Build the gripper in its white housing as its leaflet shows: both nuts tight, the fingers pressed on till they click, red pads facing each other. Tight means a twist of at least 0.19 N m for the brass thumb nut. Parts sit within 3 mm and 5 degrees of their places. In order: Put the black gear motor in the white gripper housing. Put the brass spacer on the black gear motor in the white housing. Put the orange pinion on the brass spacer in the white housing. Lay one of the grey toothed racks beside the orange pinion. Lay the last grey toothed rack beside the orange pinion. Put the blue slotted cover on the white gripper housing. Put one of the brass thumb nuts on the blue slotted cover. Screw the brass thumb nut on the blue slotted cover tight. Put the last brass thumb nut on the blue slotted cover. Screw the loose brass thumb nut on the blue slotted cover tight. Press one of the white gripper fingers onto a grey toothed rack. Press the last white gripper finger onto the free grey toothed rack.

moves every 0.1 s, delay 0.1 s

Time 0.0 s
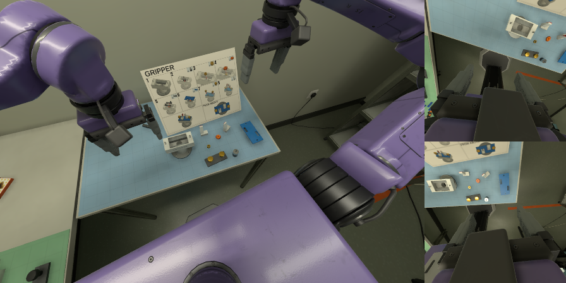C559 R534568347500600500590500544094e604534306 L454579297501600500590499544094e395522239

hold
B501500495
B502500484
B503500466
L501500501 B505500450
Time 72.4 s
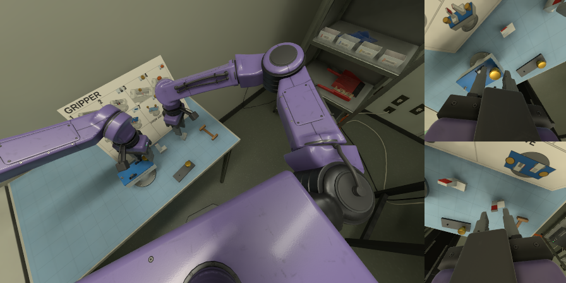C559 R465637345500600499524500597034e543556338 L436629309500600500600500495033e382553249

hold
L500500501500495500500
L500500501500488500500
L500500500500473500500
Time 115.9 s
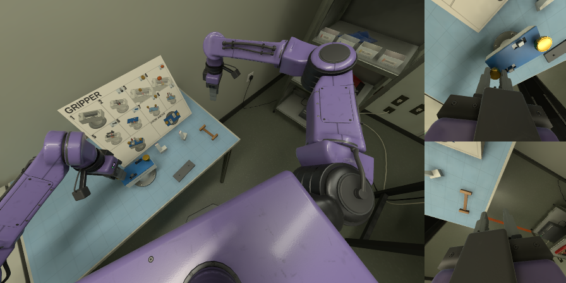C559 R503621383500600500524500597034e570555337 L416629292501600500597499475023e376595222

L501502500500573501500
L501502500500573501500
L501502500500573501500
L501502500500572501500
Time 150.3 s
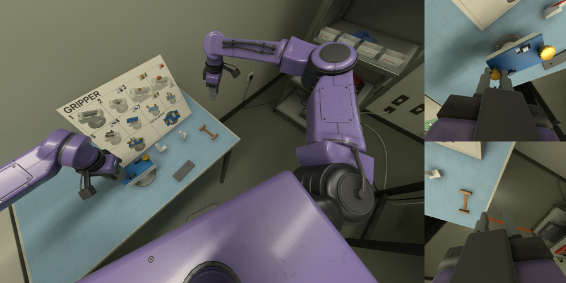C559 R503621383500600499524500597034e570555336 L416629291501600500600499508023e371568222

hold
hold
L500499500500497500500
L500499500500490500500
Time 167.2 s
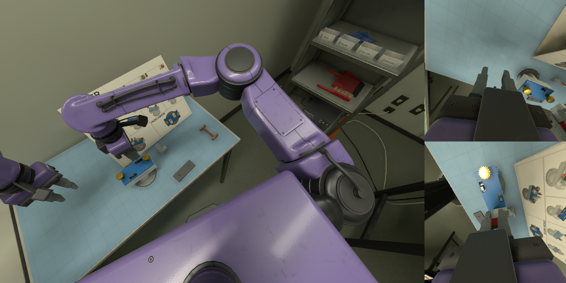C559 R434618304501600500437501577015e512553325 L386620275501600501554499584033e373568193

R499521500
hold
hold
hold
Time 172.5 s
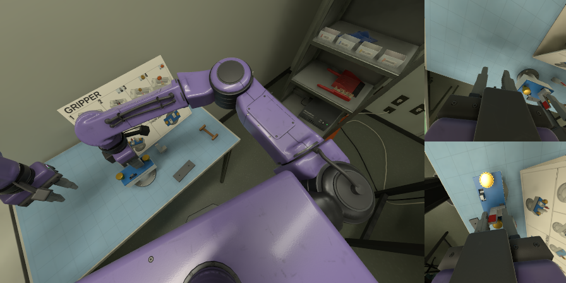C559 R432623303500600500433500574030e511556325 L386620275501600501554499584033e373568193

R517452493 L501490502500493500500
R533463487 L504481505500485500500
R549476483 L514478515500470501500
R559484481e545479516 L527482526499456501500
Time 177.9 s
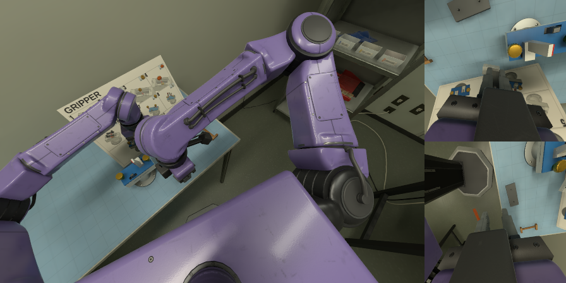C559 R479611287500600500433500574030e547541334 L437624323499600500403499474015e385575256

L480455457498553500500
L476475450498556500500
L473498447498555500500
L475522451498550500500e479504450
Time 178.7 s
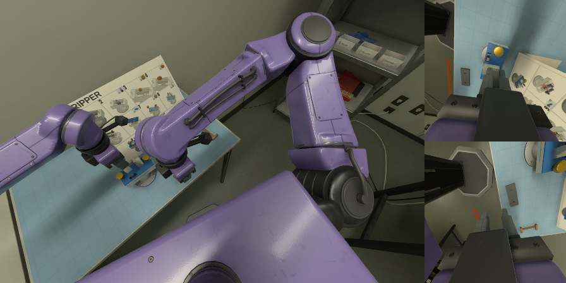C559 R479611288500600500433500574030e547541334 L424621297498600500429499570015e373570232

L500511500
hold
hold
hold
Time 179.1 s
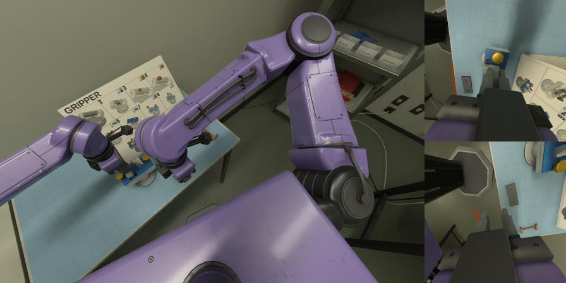C559 R479611287500600500433500574030e547541334 L424625296498600500432499574015e373571231

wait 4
L501500500
L502501500
L502503500
L501505500
L500507500
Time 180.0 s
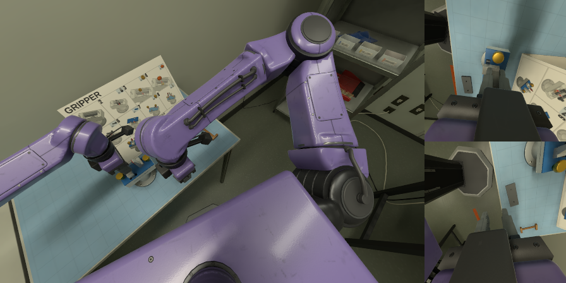C559 R479611287500600500433500574030e546541334 L424626296498600500432499574015e373571231

L500508500
hold
hold
hold
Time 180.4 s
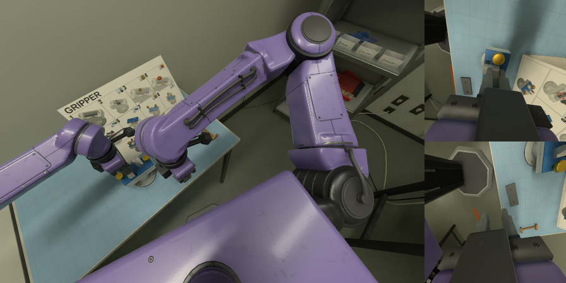C559 R479611287500600500433500574030e547541334 L425628296498600500432499573015e373572231

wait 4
L501503500
L501506500
L501509500
L500509500
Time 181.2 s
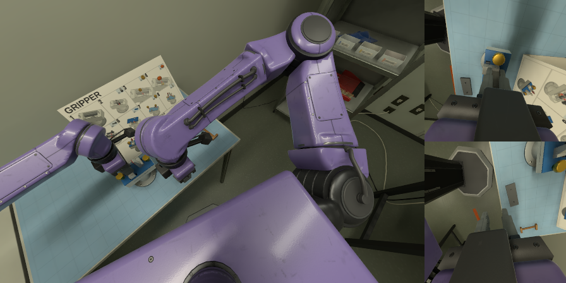C559 R479611287500600500433500574030e546541334 L425629296498600500432499573015e373572232

L500507500
hold
hold
hold
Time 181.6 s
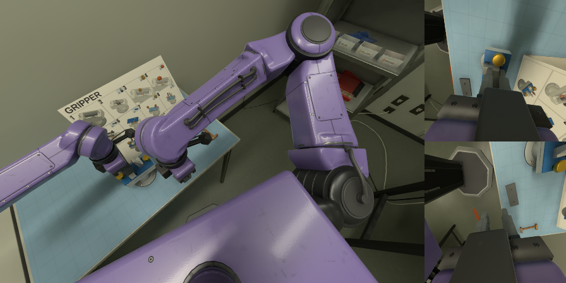C559 R479611288500600500433500574030e546541334 L424630297498600500432499573015e373572232

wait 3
L501504500
L501502500
L501500500
L501498500
L501497500
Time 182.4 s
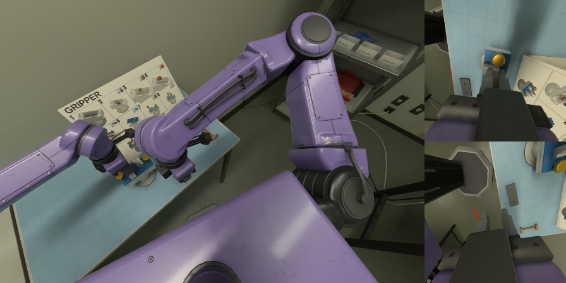C559 R479611287500600500433500574030e547541334 L425630296498600500432499574015e373572232

hold
hold
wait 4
L500498499500500500515
hold
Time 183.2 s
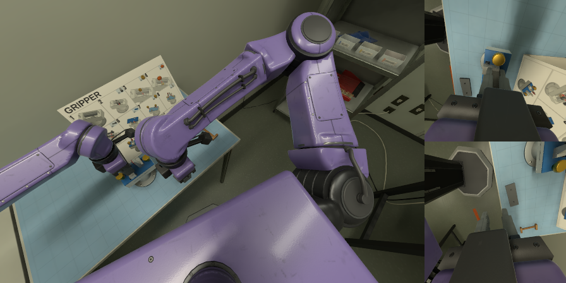C559 R479611287500600500433500574030e547541334 L425629296498600500432499574015e373572232

hold
L500500500
hold
hold
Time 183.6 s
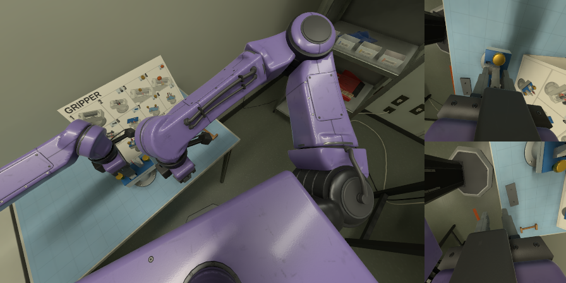C559 R479611287500600500433500574030e546541334 L425629296498600500432499573030e373572232

hold
hold
L501489499
L501476499
L500458497
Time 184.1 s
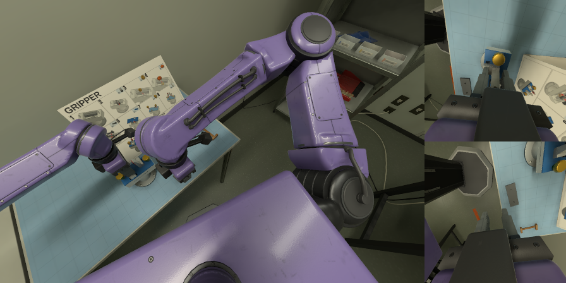C559 R479611287500600500433500574030e547541334 L425628296498600500432499574030e373571232

L498446493500500499530e499482494
L491446480e495482477
L483453465
L476463451
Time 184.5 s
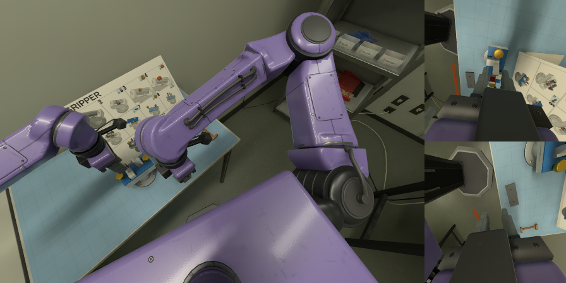C559 R479611287500600500433500574030e546541333 L423611293499600500432499574030e372565226

L473470444500500500500
L474480447
L479491456
L486506472
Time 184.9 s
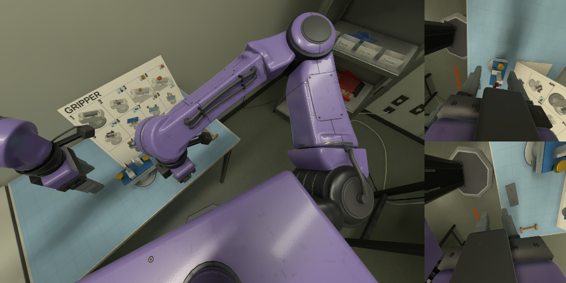C559 R479611288500600500433500574030e547541334 L415602277499600501432498574060e371563205

L492517486499500499500
L497518495
hold
hold
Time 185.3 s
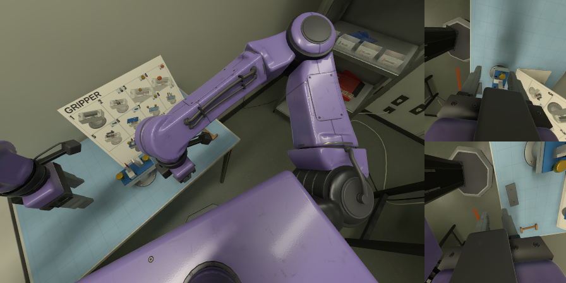C559 R479611287500600500433500574030e547541334 L412606271500600501432499574060e372565199

hold
hold
hold
L504500508500500500478
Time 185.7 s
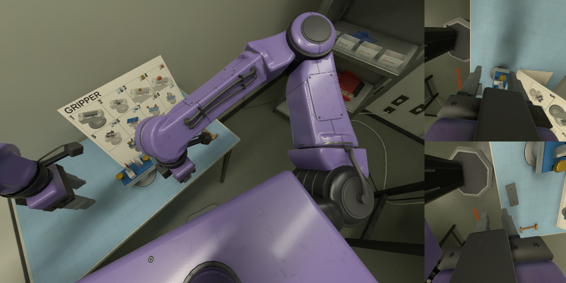C559 R479611287500600500433500574030e546541334 L412607271500600501432500574060e372565199

L510500518
L519500532
L526501544e498495561
L531501551e502498570
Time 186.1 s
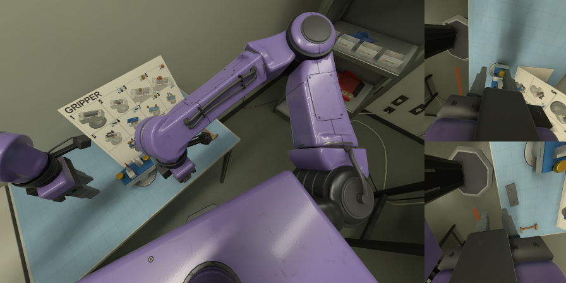C559 R479611288500600500433500574030e547541334 L417607279500600500432500574038e371564211

L533502554
L532503553
L531506549
L524517538
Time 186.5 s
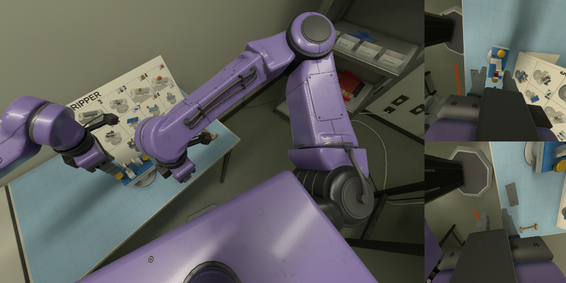C559 R479611287500600500433500574030e546541334 L427608296500600500432500574038e374563233

L516529526
L507537513
L502537505501500500500
L500533501
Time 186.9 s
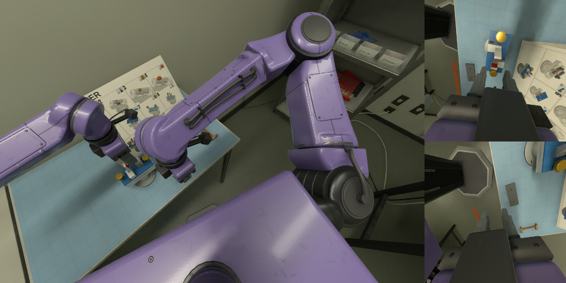C559 R479611287500600500433500574030e546541334 L431618303500600500432500573038e376567240

L501528499
L501518500
hold
hold
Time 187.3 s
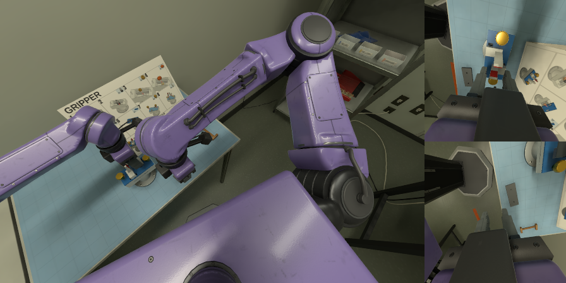C559 R479611287500600500433500574030e546541334 L431625303500600500432499574038e376570240

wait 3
L500500500
hold
hold
L500500500500500500462
hold
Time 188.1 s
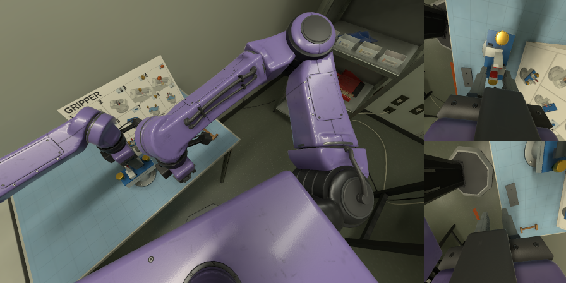C559 R479611287500600500433500574030e546541334 L431625303500600501432499574038e376570240

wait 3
L499500500
hold
hold
L499500500500500500519
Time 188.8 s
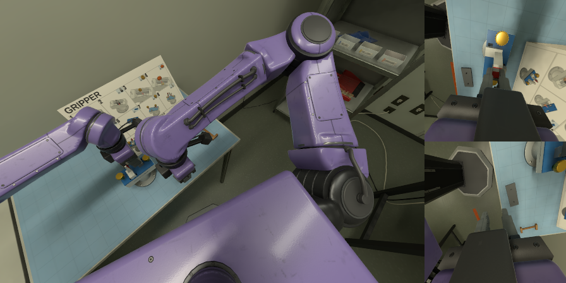C559 R479611287500600500433500574030e546541334 L431625303500600501432500573015e376570240

hold
hold
hold
hold
hold
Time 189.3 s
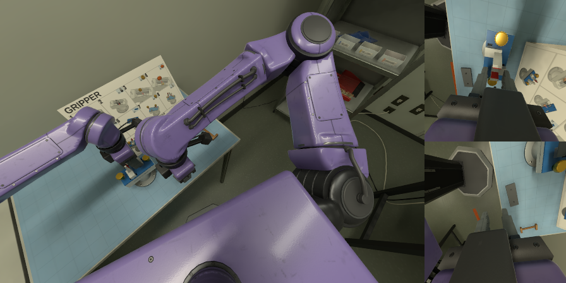C559 R479611287500600500433500574030e546541334 L431625303500600500432500573034e376570240

L501489500
L500478499
L498461497e499485497
L495452492500500500526e497481491
L489452477e493481477
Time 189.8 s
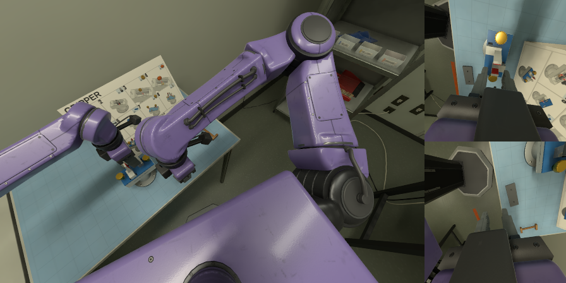C559 R479611287500600500433500574030e547541334 L431617302500600501432499574034e375566239

L482460461e489484460
L476468448e487489445
L473474444e489495439
L476484449e493500443
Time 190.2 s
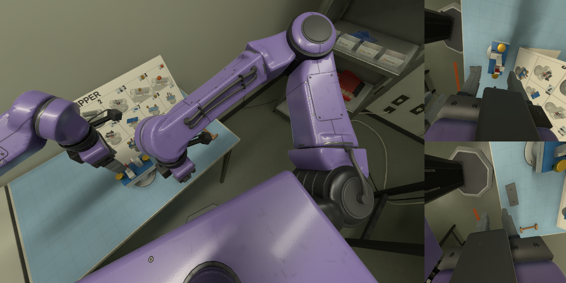C559 R479611287500600500433500574030e547541334 L425604291500600501432499573060e372562224

L481496460e497502453
L488510475
L493519488
L497517496
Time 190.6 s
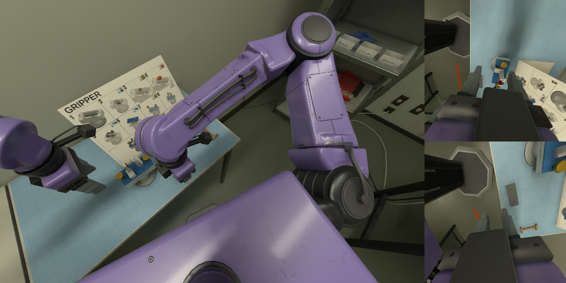C559 R479611288500600500433500574030e547541334 L419603278500600501432499573060e371563211

hold
hold
hold
hold
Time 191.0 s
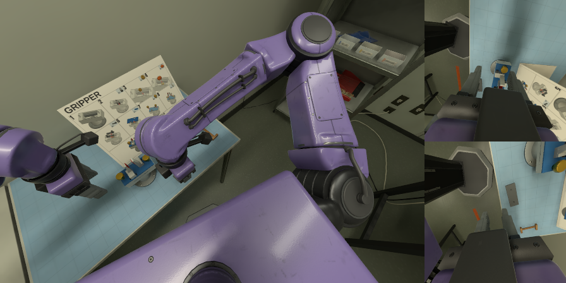C559 R479611287500600500433500574030e547541334 L419606278500600501432500574060e371564210

hold
hold
hold
hold
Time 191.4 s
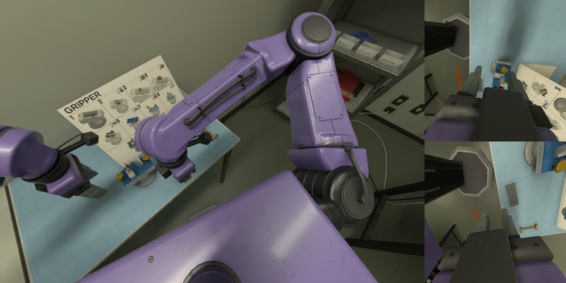C559 R479611287500600500433500574030e547541334 L419606278500600501432500573060e371564210

hold
hold
hold
hold
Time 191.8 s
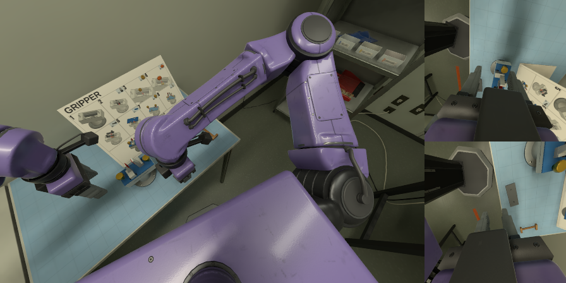C559 R479611287500600500433500574030e547541334 L419606278500600501432500573060e371564210

done
